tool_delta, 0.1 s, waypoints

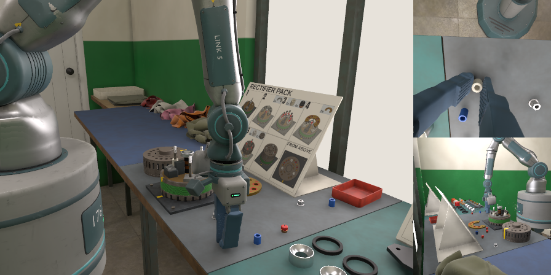R 38 386 598, 0 100 0, -25 0 97, 16. Camera 399, 0 27 96, 100 0 0

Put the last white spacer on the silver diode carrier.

R500499500500501501494
